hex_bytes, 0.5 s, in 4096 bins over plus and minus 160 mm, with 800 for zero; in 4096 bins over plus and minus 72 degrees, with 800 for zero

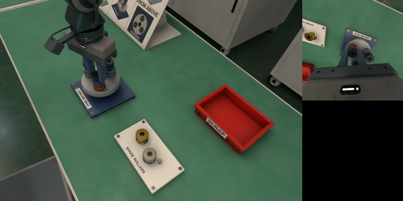R -121 415 403, 0 100 0, -86 0 52, 27. Base. Camera 528, 4 79 61, 100 -5 0

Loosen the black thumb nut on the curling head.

800801800802800567CBC800800800
